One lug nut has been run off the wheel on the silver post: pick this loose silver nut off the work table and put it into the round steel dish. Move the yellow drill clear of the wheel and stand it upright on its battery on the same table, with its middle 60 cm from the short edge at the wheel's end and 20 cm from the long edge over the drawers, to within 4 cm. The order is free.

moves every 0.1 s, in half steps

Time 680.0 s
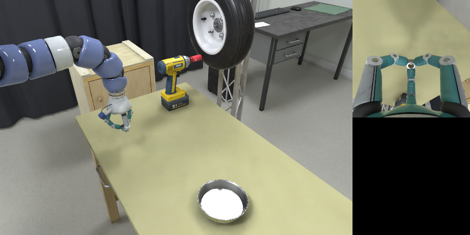C535 R446660468500600500449500586015t500484632i513507632m487508632e392574432

R557490443e534500481
R558490442
R561492439
R563492438
R566492438
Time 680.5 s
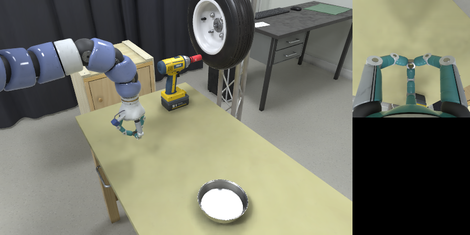C535 R460658455500600500449500586015t500484632i513507632m486507632e400574427

R566492436
R567492434
R565494434
R565498434
R563498435e555502469
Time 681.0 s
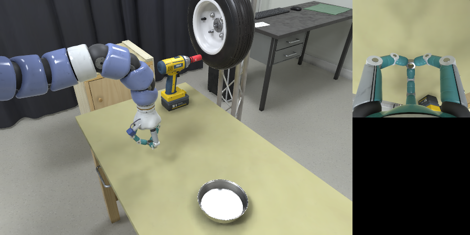C535 R474658440500600500449500586015t500484632i513507632m486507632e411577420

R563496438
R563494438
R564496437
R566498438
R567498437i497497499
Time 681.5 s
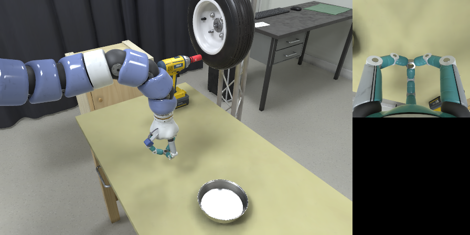C535 R488657428500600500449500586015t500484632i513507632m486507632e424577412

R566496438
R564494440
R563496441
R562496444
R560498444
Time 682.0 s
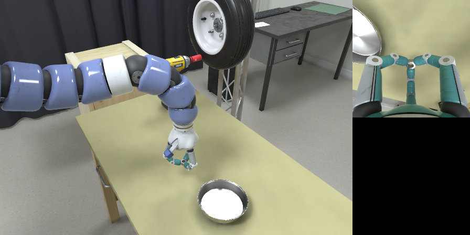C535 R504657414500600500449500586015t500484632i514507633m486507632e438576402

R561496439
R560496438
R560498435
R560502435
R559506436
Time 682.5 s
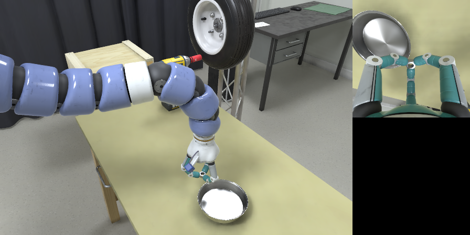C535 R517658400500600500449500586015t500484632i514507633m486507632e451574391

R557514443
R549520453
R540524461
R530522467
R522514473e539482466
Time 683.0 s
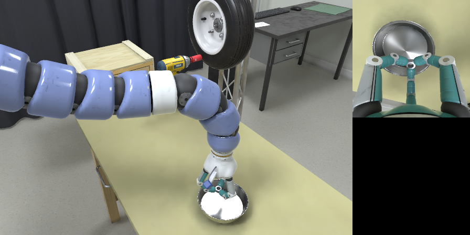C535 R527663390500600499449500586015t500484632i514507633m486507632e464571380

R514510483e530482474
R508502488e520490483
hold
hold
R498496501
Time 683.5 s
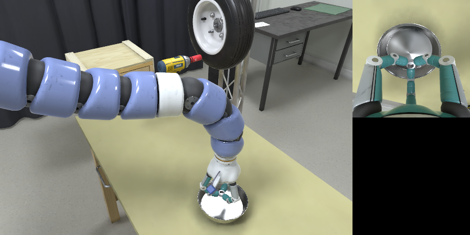C535 R529664389500600500449500586015t500484632i514507633m486507632e468570377

Ri496498497m503499498
R497498500
hold
R498502501
R500510503
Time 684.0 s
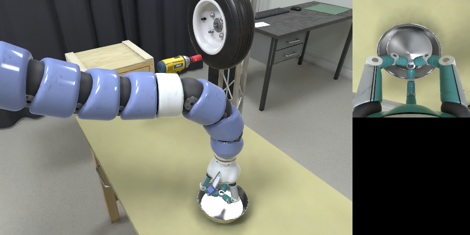C535 R529664389500600500449500586015t500484632i513507632m486507632e467570377

R501520504
R501524504
R500528506
R495532504
R497528503
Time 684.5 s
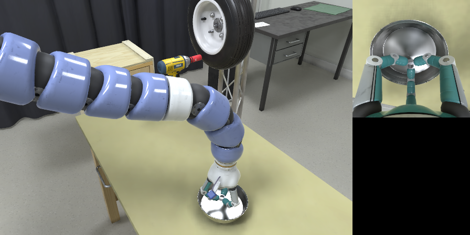C535 R530671390500600500449500586015t500484632i513507632m486507632e472568375

R496522501
R498512501
hold
hold
hold
hold
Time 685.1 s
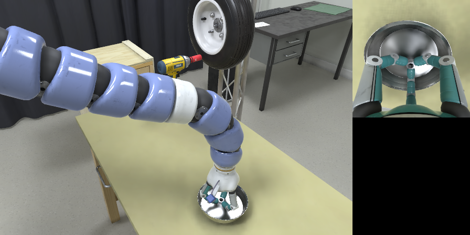C535 R529674390500600500449500586015t500484632i513507632m486507632e475567374

hold
hold
R497496503
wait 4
R497498500
R497500500
hold
R497502500
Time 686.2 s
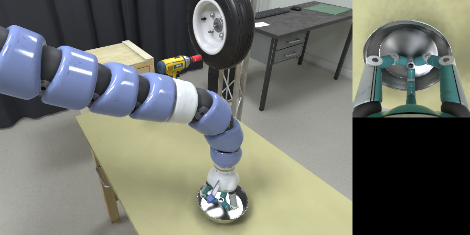C535 R529674390500600500449500586015t500484632i513507632m486507632e475567374

hold
R499502498
hold
R499502498
R499502498m503497498
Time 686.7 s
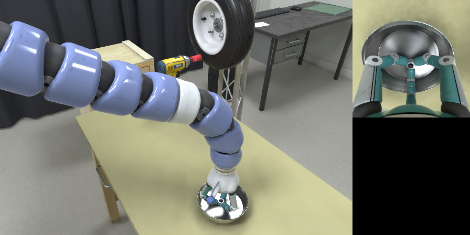C535 R529675390500600500449500586015t500484632i513507632m486507632e477566374

R499502498
R497496500
hold
hold
hold
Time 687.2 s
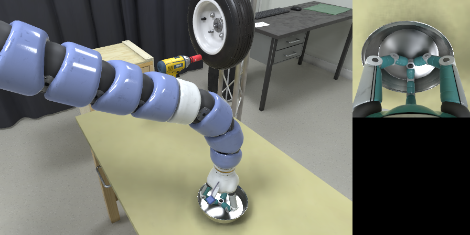C535 R529675389500600500449500586015t500484632i513507632m486507632e477566374

hold
hold
Rt500501499i498499499m502499499
R499498498t500501500i499500500m501500500
Rt500498500i502501500m498501500
Rt500496500i503502500m497502500
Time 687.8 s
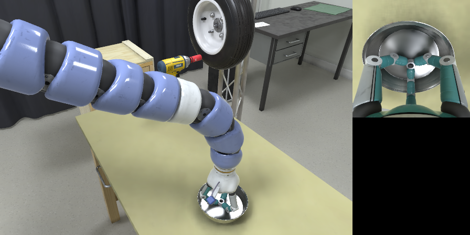C535 R530675389500600500449500586017t500483632i514508632m485508632e477565374

Rt500492500i508504500m493504500
Rt500490500i509506500m491506500
Rt500491501m492506501
Rt500493501i504503501m494505501
Rt500492501i501501501m498502501
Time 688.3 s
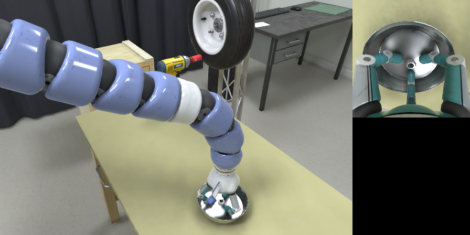C535 R530675389500600500449500586039t500471632i523513632m476514632e477565374

Rt500499501m501500501
Rt500502500
Rt500504500m502499500
hold
Rt500502499i498499499
Rt500504499i496497498m504497498
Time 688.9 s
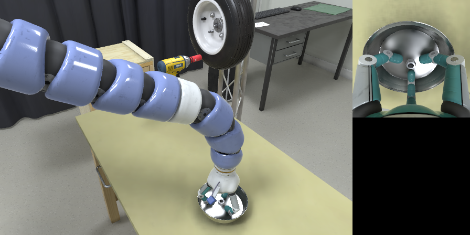C535 R530675389500600500449500586037t500472632i523513632m478513632e477565374

Ri495497498
Rm504498498
Rt500499502i503502502m498502502
Rt500499501
Rt500498501
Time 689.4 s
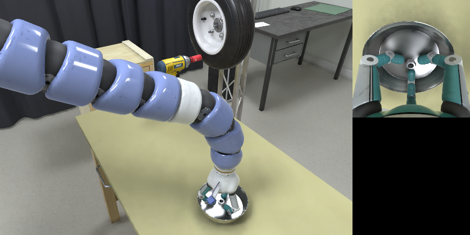C535 R530675389500600500449500586031t500476632i520511632m480512631e477565374

R497496500
R496492501m498500501
R497484503
R497472503m499500500
R497460503
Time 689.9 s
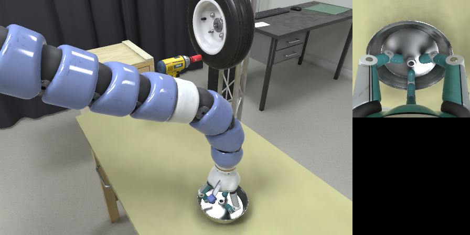C535 R530673389500600500449500586036t500474633i522513633m478513633e475566374

R497450500t500501500
R497444500
R495438504
R493446501
R494464502
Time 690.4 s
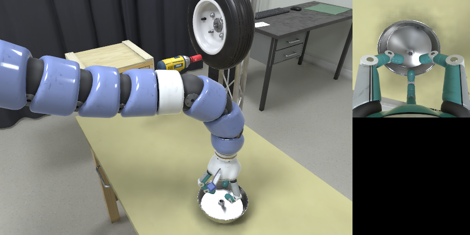C535 R529662390500600500449500586035t500475633i522513633m478513633e467568378

R496482501
hold
hold
hold
R495494507500504500500t500493501i508505503m492505503
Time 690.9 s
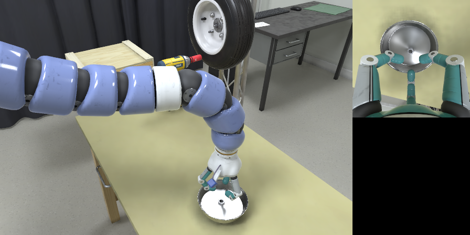C535 R529659389500600500449500586036t500474633i523513633m477513633e467568379

R495490512500508500500t500488509i518511514m482511514
R494482521503514500500t500469513i527516513m473516513
R495474528503520500500t500468510i528516508m472516508
R492464536503526500500t500462506i528516503m471516503
R487460543503532500500t500475502i521512501m479512501
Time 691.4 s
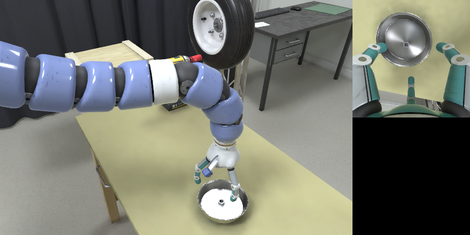C535 R529654395500600502462499592125t500430648i561536648m438535648e465567382

R484456548503536500500t500482499i514508499m486508499
R485452553504542502500t500492499i506503499
R488446557506544500500
R487448561504544502500t500499500
R482448565504544502500
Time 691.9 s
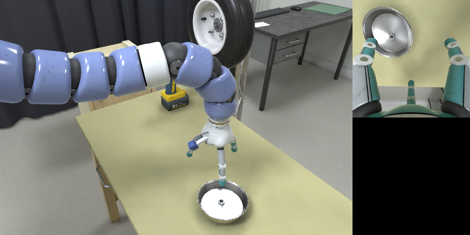C535 R526645406500600505489495599142t500418647i571541647m430540647e461565390

R484450564504544502500
R484452561505544503500
R484454561505544503500
R485458563505544503500
R485462566505544503500
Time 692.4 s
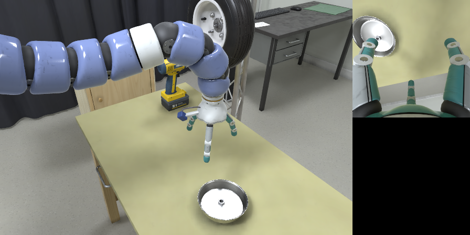C535 R523634421501600509526491596142t500418647i571541647m430540646e458560399

R486462567505544503500
R485460566505544503500
R485460566505544503500
R482460568507544505500
R482460571507544505500
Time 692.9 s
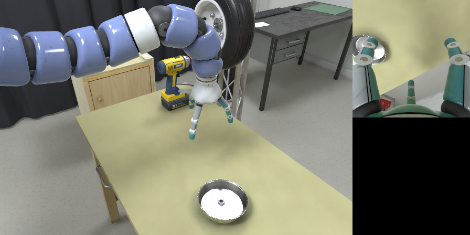C535 R520626435501599512556489582142t500418647i571541647m430540646e455555407

R482458571507546505500
R479460571507546505500
R476464570507544505500
R476468570507544505500
R478470569507544508500
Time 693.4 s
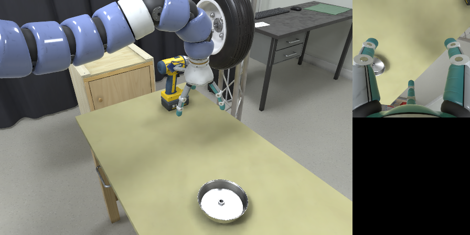C535 R516619449502599516579488560142t500418647i571541647m430540646e452551415

R480470569507544508500
R482472571507544508500
R480472572507544508500
R477470575507544508500
R477470575507542508500
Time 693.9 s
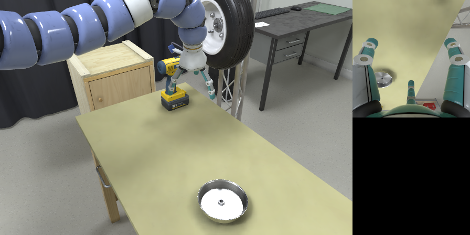C535 R512613465503598520595491530142t500418647i571541647m430540646e451546421

R476470573507542508500e495476525
R477472572507542508500e504472523
R479472574508542509500
R482472574508542509500
R479472574508542509500
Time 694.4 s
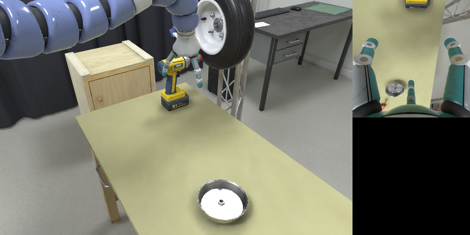C535 R508607483503597523600498495142t500418647i571541647m430540646e452540426

R480472572508542509500
R483472572508540509500
R483472572508540509500
R480472572506540510500
R476474570506538510500
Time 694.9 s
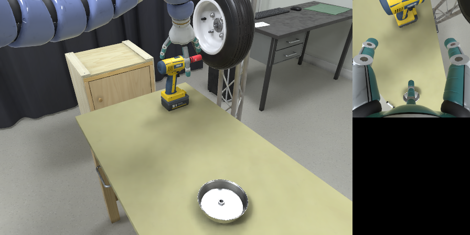C535 R504601499504596527593506465142t500418647i571541647m430540646e454535433

R478474569506538510500
R479476568505538509500
R479480571506538510500
R479478576506536510500
R482478574506534510500
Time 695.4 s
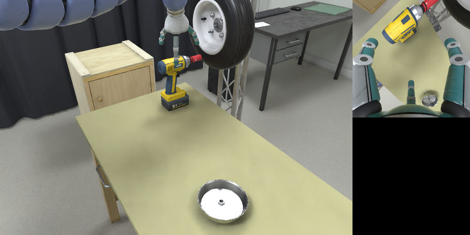C535 R501597513504596529581514443142t500418647i571541647m429540646e456529440

R482480574505534509500
R484480574505534509500
R483484570505532509500
R481486564505528509500
R483486554505524506500
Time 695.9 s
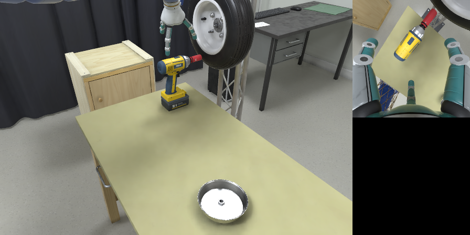C535 R497594530504595532562523425142t500418647i571541647m429540646e458520450

R484488546504520505500
R487490534503514503500
R489490528503510503500
R495492515501506502500
hold
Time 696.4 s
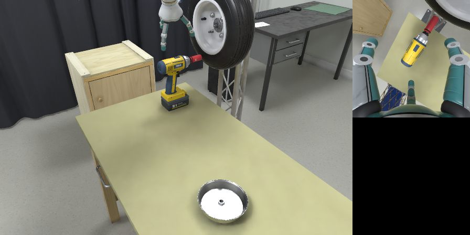C535 R496592536505594533554525419142t500418647i571541647m429540646e458514456

hold
hold
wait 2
R496500498
hold
hold
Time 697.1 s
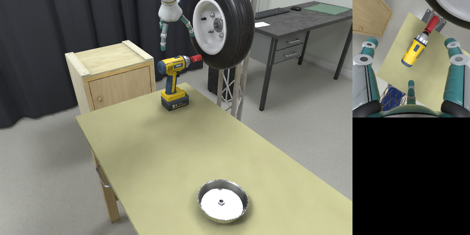C535 R496592536505594533554525419142t500418647i571541647m429540646e458515456

R497500500
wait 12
R497500500
R497510500e504504502
R496524498e506518500
R496542498e504536502
R497556497e504546502
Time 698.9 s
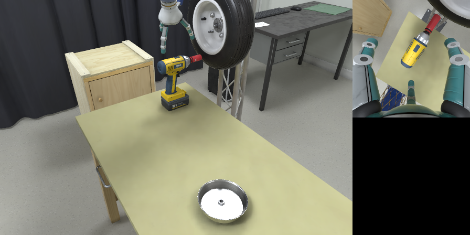C535 R495596536505594533554525420142t500418647i571541647m429540646e458518456

R499562498e504550505
R497558500e504550505
R497552500e503550503
R496552498e503552503
R496548498e503548503
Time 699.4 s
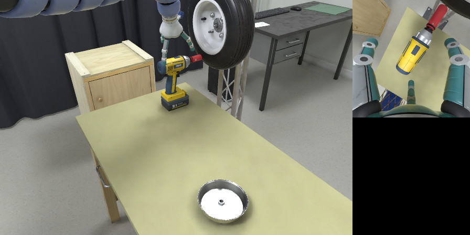C535 R496609536505594533554525419142t500418647i571541647m429540646e458529456

R494544500e503544503
R496546501e503544503
R497550500e503550503
R499552498e503550503
R497548500e503546503
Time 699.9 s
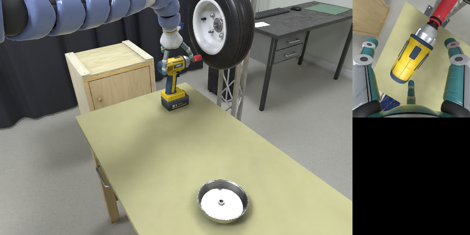C535 R496620536505594533554525419142t500418647i571541647m429540646e458541456

R497544500e503546503
R497536500e501544502
R497524500e503532500
R497510500e501516502
Re505498503
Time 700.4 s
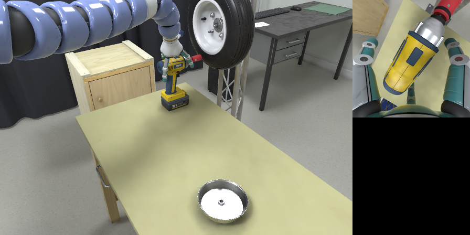C535 R495627536505594533554525419142t500418647i571541647m429540646e458549456

hold
hold
hold
R497500497t500512500i490494500m511494500
R499500496
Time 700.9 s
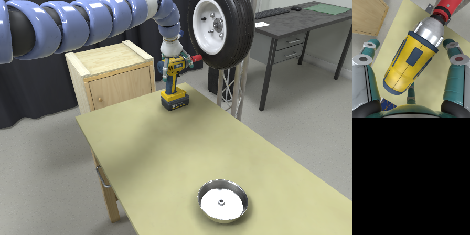C535 R496627536505594533554525419141t500421647i568539647m432539647e458549456

R500500494t500511500i491495500m510494500
Rt500507499i491495499m509495499
R500500497t500506500i492495500m504498500
R500498497t500505500i497498500m504498500
R502498496t500502500i499500500
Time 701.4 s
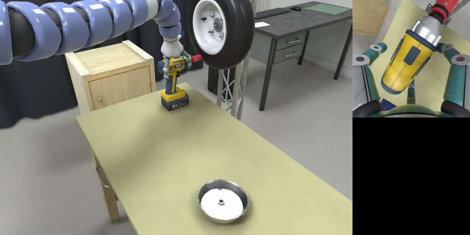C535 R496628535505594533554525419111t500436647i554531647m445532647e459549456

Rt500503501i489494500m513492500
R502500496t500501500i498499500m502499500
Rt500503500i496498500m504498500
R500500497t500502499i504502500m495503500
Rm497502500
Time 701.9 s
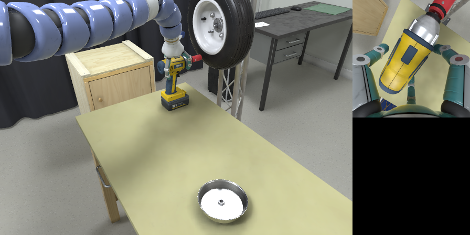C535 R497628534505594533554525419102t500440647i551529647m450529647e459550455

hold
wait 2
R496502501t500506500i497498500m504498500
R496506501
R494508502i496498500m504498500
R497506503i496498500m504497500
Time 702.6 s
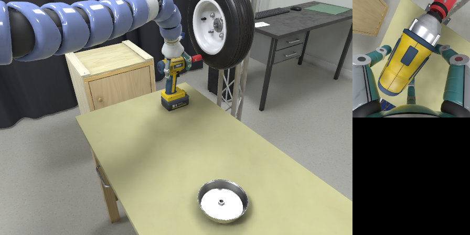C535 R497629535505594533554525419095t500445646i549528647m452528647e459550455

R496504501i496498500m504497500
Rt500496500i496498500m504497500
Ri496498500m504498500
Ri496498500m504498500
Ri496498500m504498500
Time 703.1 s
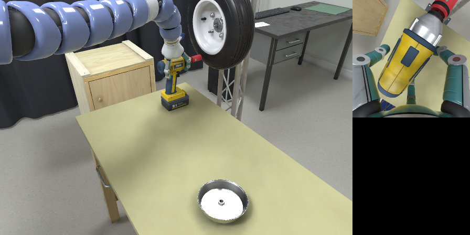C535 R497629535505594533554525419089t500442646i544525647m457525647e459550456

Ri496498500m504498500
Ri496497500m504498500
Ri496497500m504497500
Ri496497500m504497500
Ri496497500m504497500
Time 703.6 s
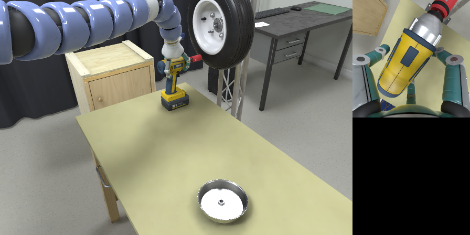C535 R497629535505594533554525419081t500442646i539523647m463521647e459550456

Ri495497500m505498500
Rm505498499
Ri495497499m505498499
Ri495496499m504497500
Rm504498500
